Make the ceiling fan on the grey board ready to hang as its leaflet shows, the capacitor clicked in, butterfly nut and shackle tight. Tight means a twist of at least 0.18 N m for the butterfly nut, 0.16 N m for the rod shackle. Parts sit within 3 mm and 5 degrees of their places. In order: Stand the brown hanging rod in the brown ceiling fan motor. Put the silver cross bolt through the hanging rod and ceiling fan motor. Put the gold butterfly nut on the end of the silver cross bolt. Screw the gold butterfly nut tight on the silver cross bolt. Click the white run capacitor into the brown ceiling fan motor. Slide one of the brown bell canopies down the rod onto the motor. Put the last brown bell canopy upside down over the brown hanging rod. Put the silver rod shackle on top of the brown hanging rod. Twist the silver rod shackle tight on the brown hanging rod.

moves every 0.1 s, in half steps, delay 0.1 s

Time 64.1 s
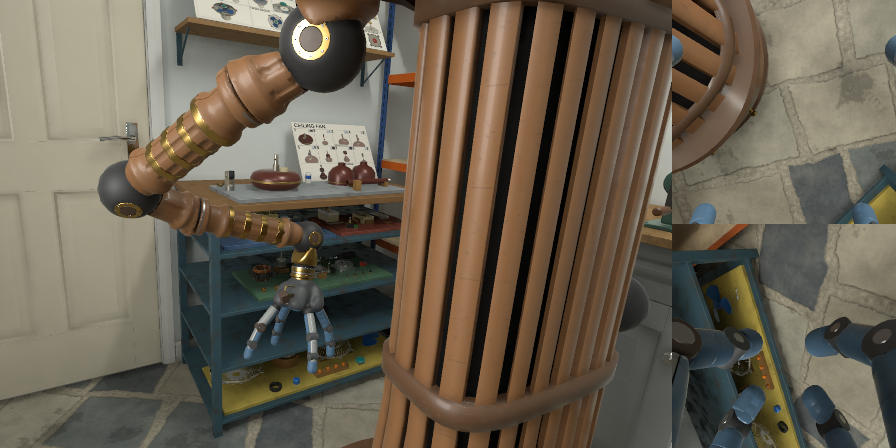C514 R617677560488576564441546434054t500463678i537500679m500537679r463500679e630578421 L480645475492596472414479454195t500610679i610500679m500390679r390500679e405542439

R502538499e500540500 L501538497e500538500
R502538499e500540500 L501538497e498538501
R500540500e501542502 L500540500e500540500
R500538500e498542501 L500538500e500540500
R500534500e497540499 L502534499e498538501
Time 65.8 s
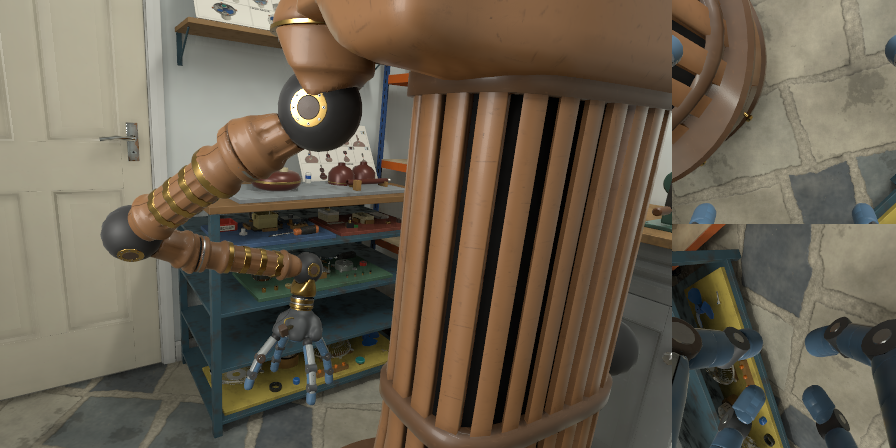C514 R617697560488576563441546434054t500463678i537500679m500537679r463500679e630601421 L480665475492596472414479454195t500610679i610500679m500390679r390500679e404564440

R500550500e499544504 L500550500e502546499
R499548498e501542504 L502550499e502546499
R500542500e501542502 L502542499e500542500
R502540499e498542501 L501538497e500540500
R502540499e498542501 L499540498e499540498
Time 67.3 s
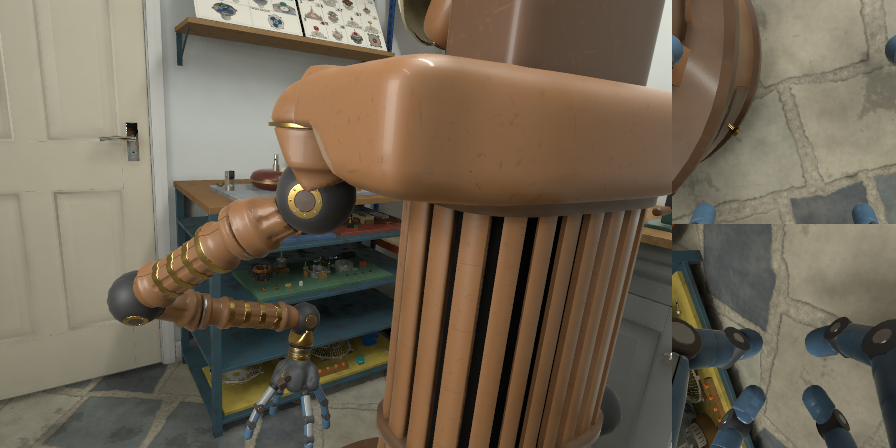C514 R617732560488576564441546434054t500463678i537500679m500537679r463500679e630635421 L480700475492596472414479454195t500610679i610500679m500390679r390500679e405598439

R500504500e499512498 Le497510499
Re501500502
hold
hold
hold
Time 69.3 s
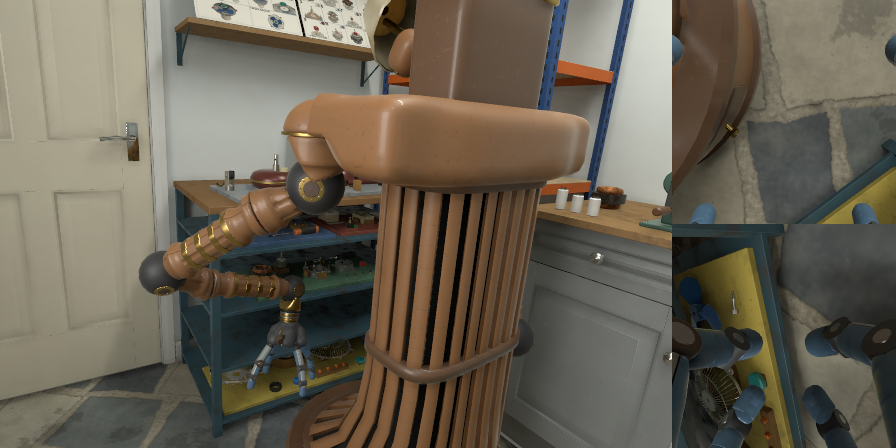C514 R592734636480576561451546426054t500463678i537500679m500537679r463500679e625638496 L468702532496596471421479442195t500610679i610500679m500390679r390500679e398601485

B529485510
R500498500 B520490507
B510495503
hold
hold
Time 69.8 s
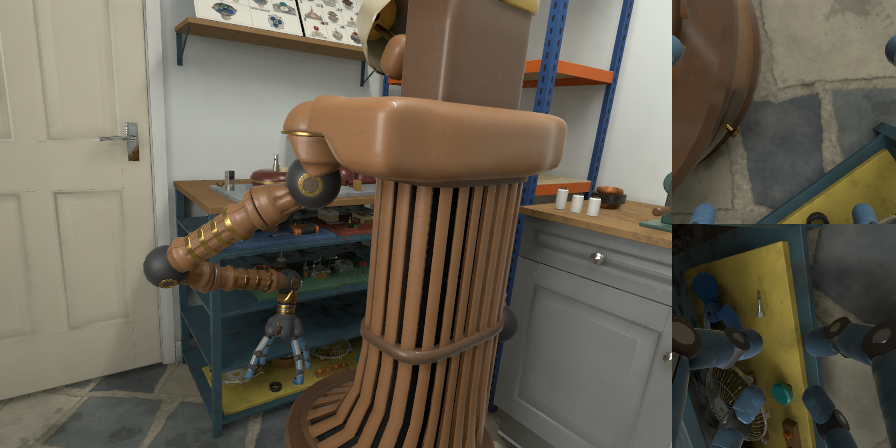C514 R587735650478577560453546425054t500463678i537500679m500537679r463500679e622638514 L465702543497596471423479440195t500610679i610500679m500390679r390500679e396601496

hold
hold
hold
hold
L503498501
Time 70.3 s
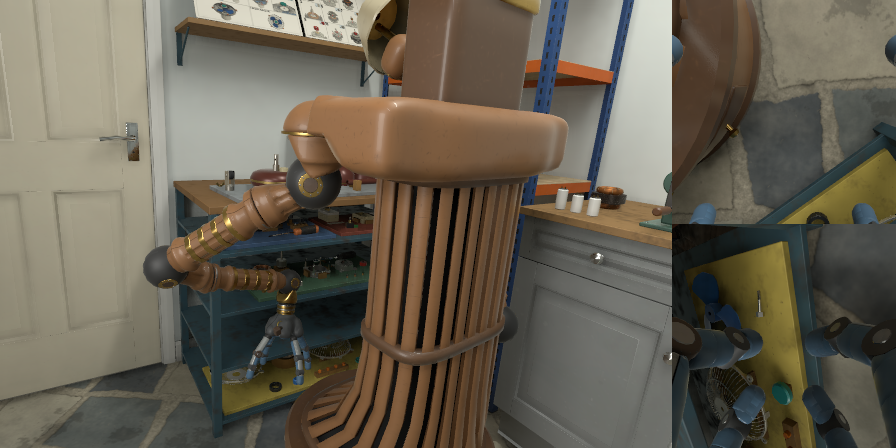C514 R587734649478577561453546425054t500463678i537500679m500537679r463500679e622638514 L465702543497596471423479440195t500610679i610500679m500390679r390500679e396601496

L515496512501498497500
L529494524505496496500
L546490537506496494500
L560486547508494491500
L570484552511492490500
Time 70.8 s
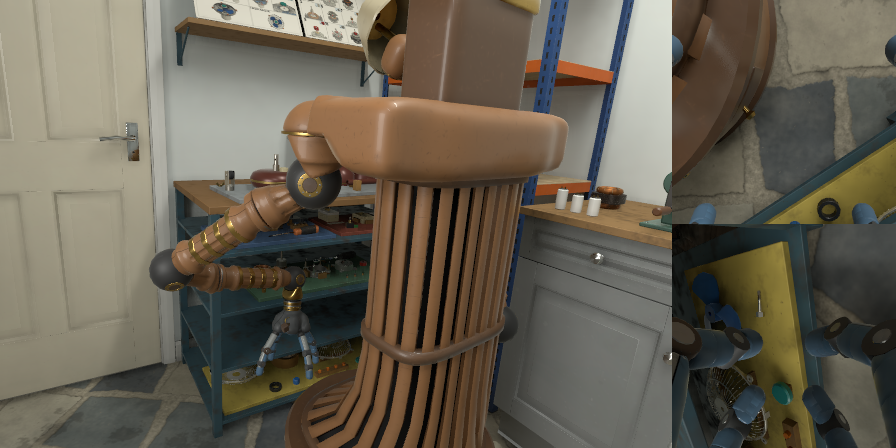C514 R587734649478577561453546425054t500463678i537500679m500537679r463500679e622638514 L473701550501597474424484437195t500610679i610500679m500390679r390500679e399604498

L577482554511492490500
L567486549509494490500
L537492528506496494500
L511498509
hold
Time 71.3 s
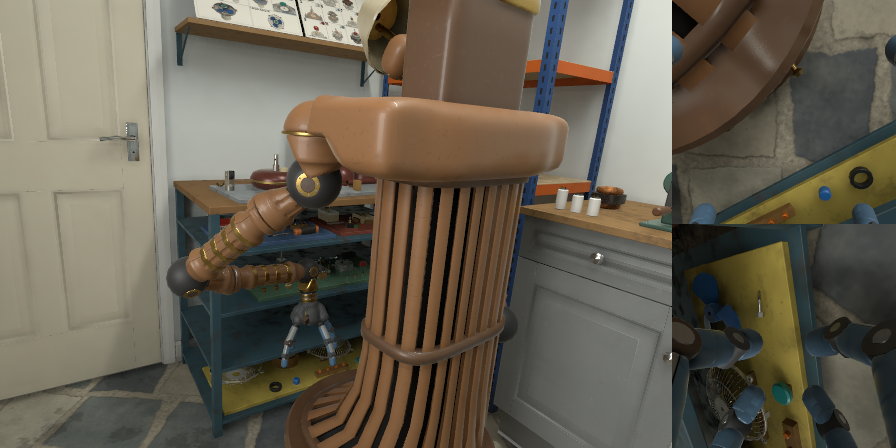C514 R587734649478577561453546425054t500463678i537500679m500537679r463500679e622638514 L488698561510598481427494432195t500610679i610500679m500390679r390500679e406612505

hold
hold
L511484509504498499500
L527470523505498496500
L539458535506496494500
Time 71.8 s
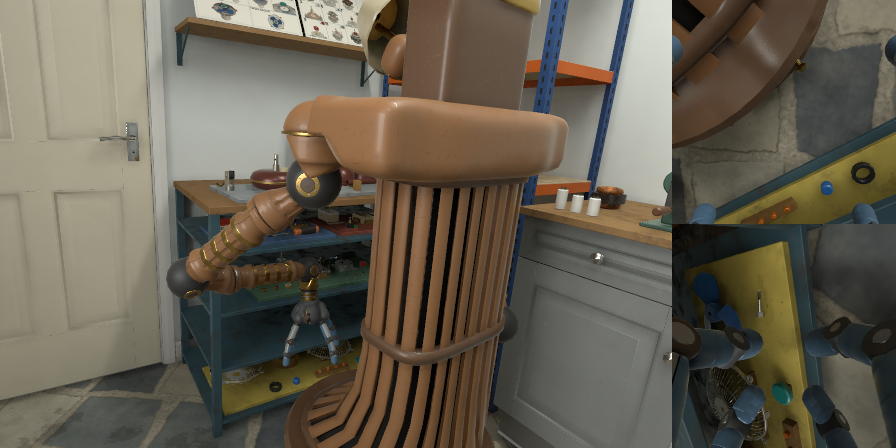C514 R587734649478577561453546425054t500463678i537500679m500537679r463500679e622638514 L490695563511598483427496431195t500610679i610500679m500390679r390500679e406612505

L549448545508494491500
L555440551509492490500
L560440554511492490500
L564450552511494490500
L565462550511494488500
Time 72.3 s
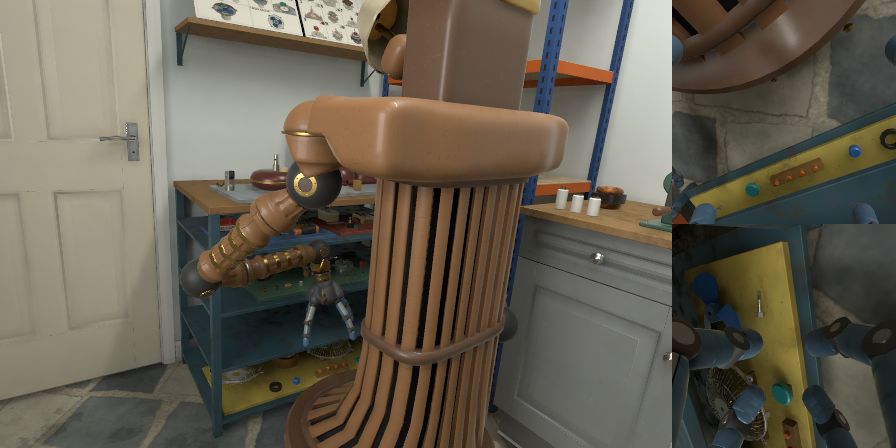C514 R587734649478577561453546425054t500463678i537500679m500537679r463500679e622638514 L505681577520598492432508427195t500610679i610500679m500390679r390500679e412615513

L568480545511492488500
L570494540511492490500
L575510536511492490500e542526520
L578524533511492490500
L584538529511492490500
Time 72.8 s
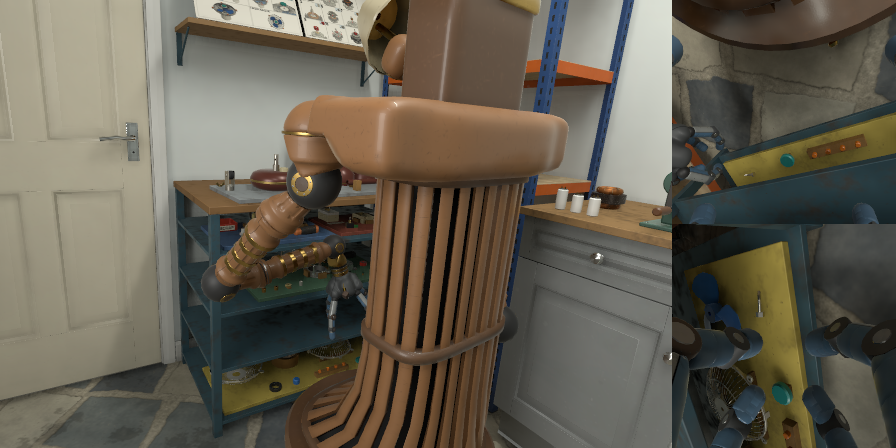C514 R587734649478577561453546425054t500463678i537500679m500537679r463500679e622638514 L525678589529596502438520424195t500610679i610500679m500390679r390500679e424621522

L587544526511494490500
L580542526511494490500
L572538525512494492500
L555528519510494492500
L538518513
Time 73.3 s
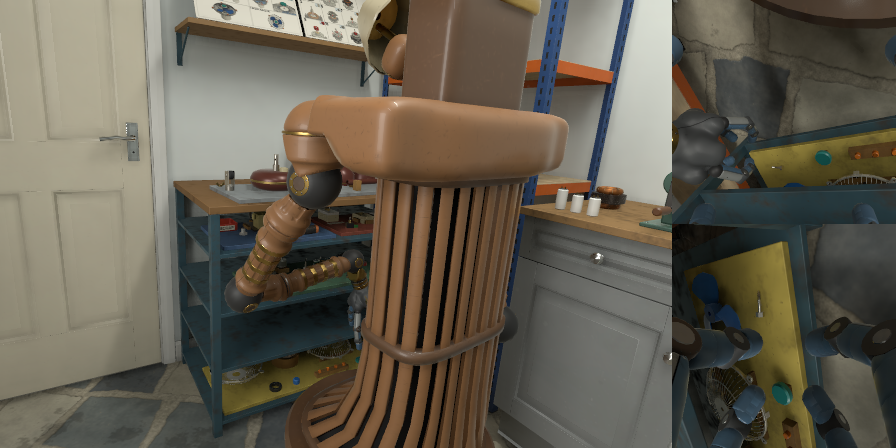C514 R587735649478577561453546425054t500463678i537500679m500537679r463500679e622638514 L547689597536592511445531423195t500610679i610500679m500390679r390500679e439630525

L521508506
L506502500504498499500
hold
hold
hold
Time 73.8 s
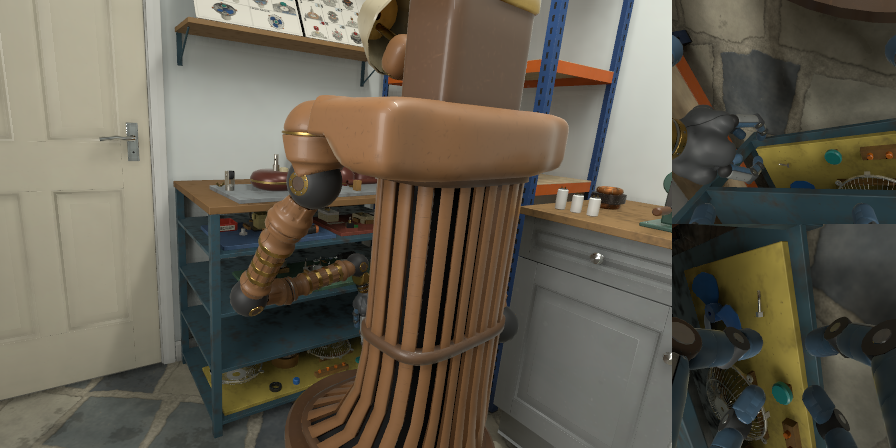C514 R587734649478577561453546425054t500463678i537500679m500537679r463500679e622638514 L551691598538591514447534423195t500610679i610500679m500390679r390500679e443633524

hold
L498500501
hold
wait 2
R501508502504500501500
R501520504509498503500
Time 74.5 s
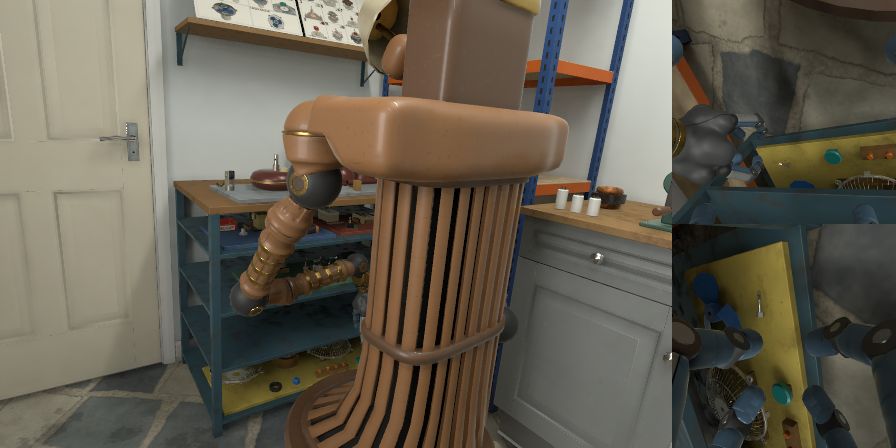C514 R587735650478576561453546425054t500463678i537500679m500537679r463500679e622638514 L551691599538591514447534423195t500610679i610500679m500390679r390500679e443633524

R502528506513498506500
R504534507515498506500
R503534509516498505500e539496533
R502532512516498505500
R498532518516498505500
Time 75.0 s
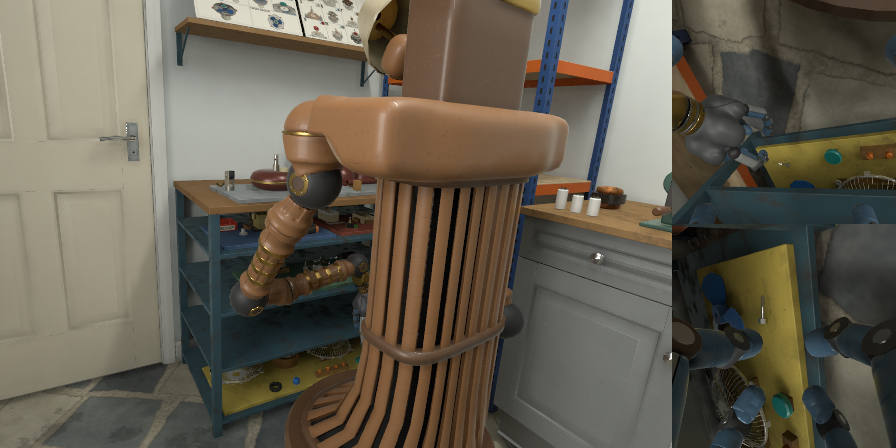C514 R587743652473567569452553430054t500463678i537500679m500537679r463500679e628638520 L551691599538591514447534423195t500610679i610500679m500390679r390500679e443633524

R493532523515498506500
R489528531512500504500
R485524537509500503500
R484520539509500503500
R481518538509500503500
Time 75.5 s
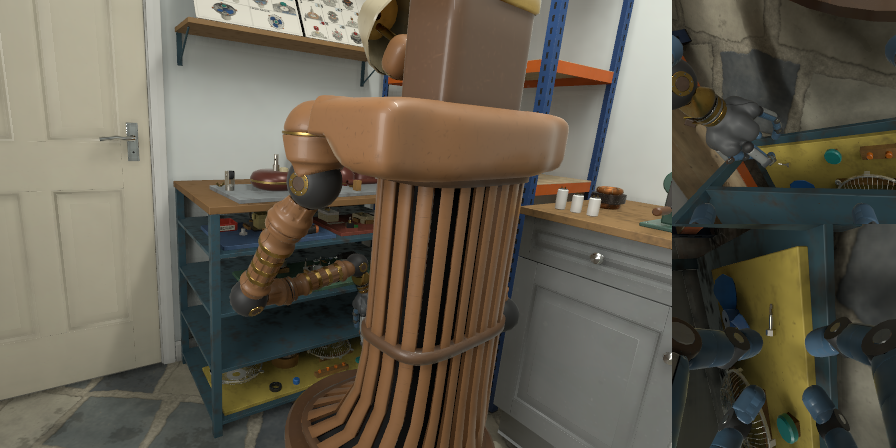C514 R584752661470557576450559436054t500463678i537500679m500537679r463500679e631640534 L551691599538591514447534423195t500610679i610500679m500390679r390500679e443633524

R483516531507500502500
R486512522504502501500
R493506511
hold
R502498499500500500500
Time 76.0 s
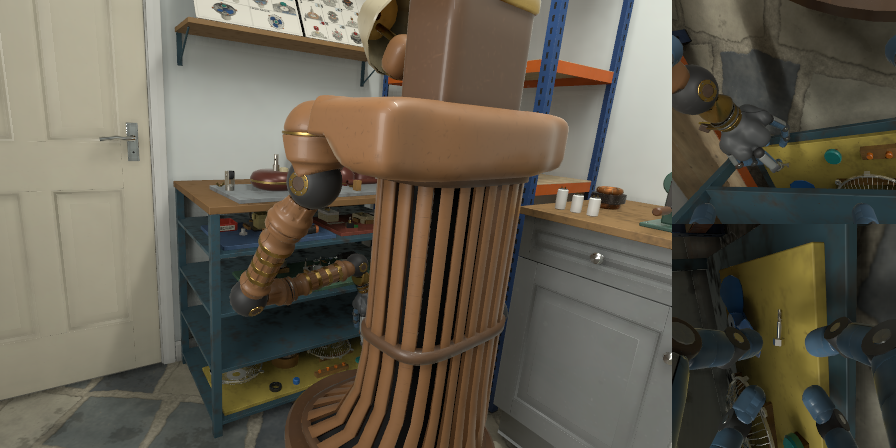C514 R581755667469553579448561439054t500463678i537500679m500537679r463500679e627643544 L551691599538591514447534423195t500610679i610500679m500390679r390500679e443633524

hold
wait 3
R498496501
hold
hold
hold
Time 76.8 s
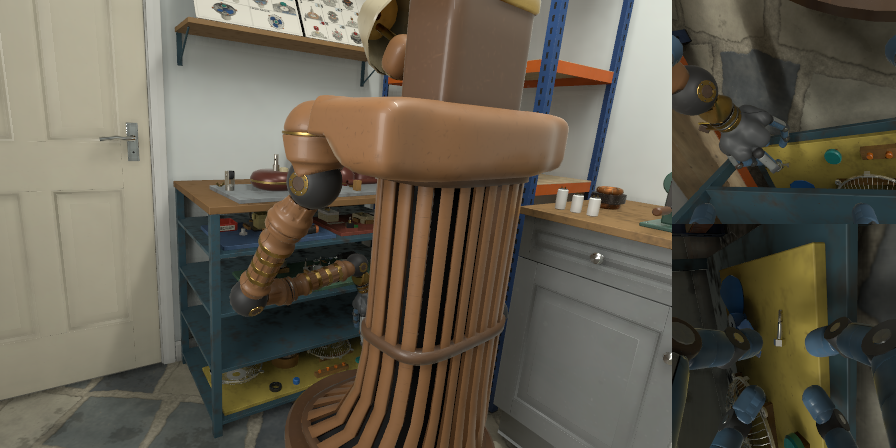C514 R581755667469553579448560439054t500463678i537500679m500537679r463500679e627643544 L551691599538591514447534423195t500610679i610500679m500390679r390500679e443633524

R498498501
R497498503
R494498508
R492500509
R492500509
R495498510
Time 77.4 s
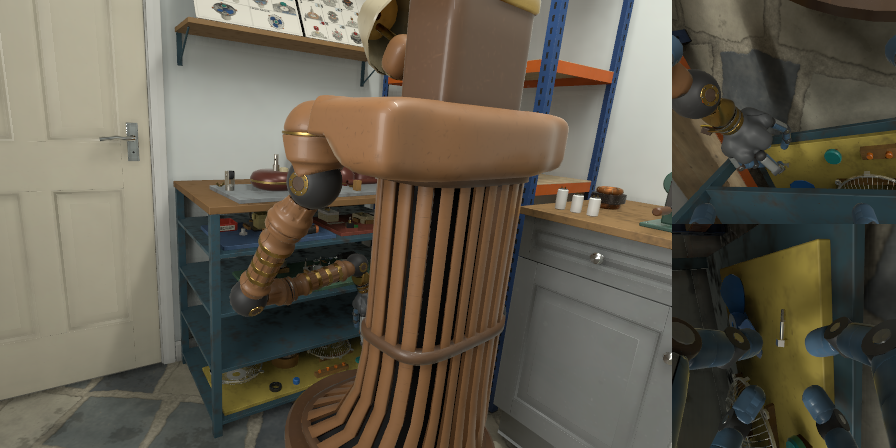C514 R579755669469553579448560439054t500463678i537500679m500537679r463500679e626644545 L551691599538591514447534423195t500610679i610500679m500390679r390500679e443633524

R497498509
R496498508
R494498508
R494498508
R497498509
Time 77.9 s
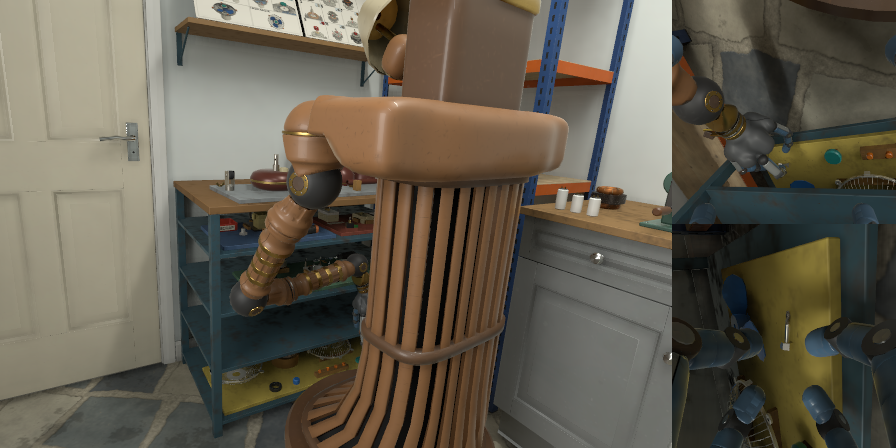C514 R578755672469553579448560439054t500463678i537500679m500537679r463500679e625644547 L551691599538591514447534423195t500610679i610500679m500390679r390500679e443633524

R495500510
R492500509
R494500508
R497498509
R495498510
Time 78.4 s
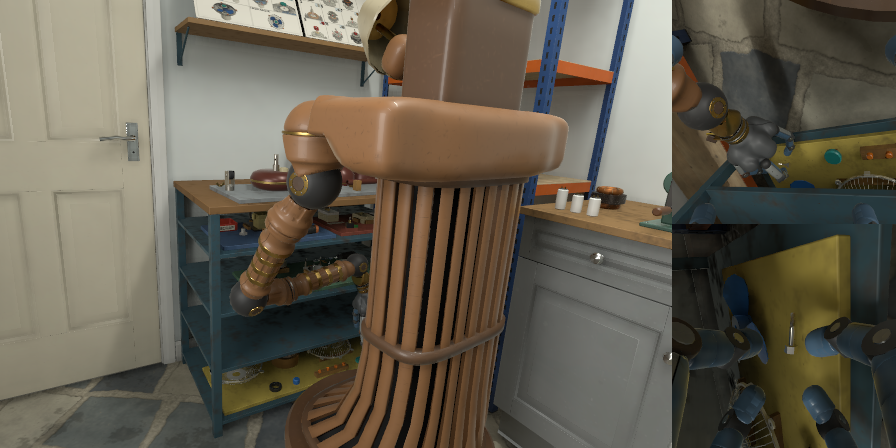C514 R577756674469553579448561439054t500463678i537500679m500537679r463500679e623645550 L551691599538591514447534423195t500610679i610500679m500390679r390500679e443633524

R492498509
R494498506
R496498508
R496500508
R494500508
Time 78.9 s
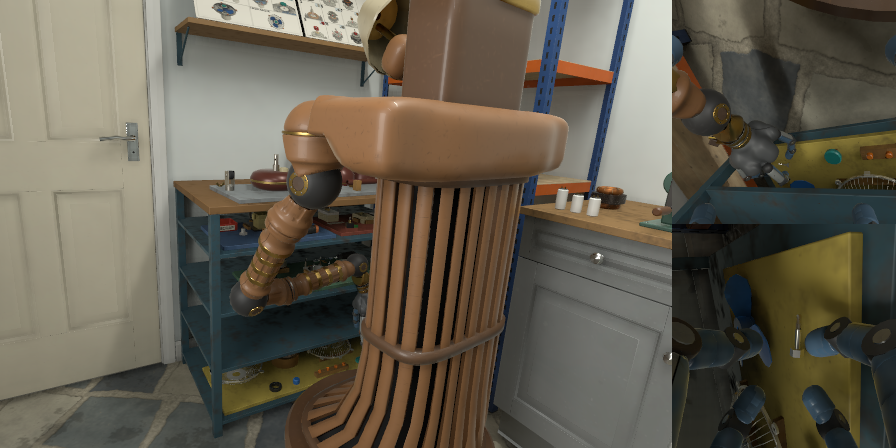C514 R575756677469553579448561439054t500463678i537500679m500537679r463500679e622646552 L551691599538591514447534423195t500610679i610500679m500390679r390500679e443633524

R492498509
R492496509
R494498508
R494498508
R495496510
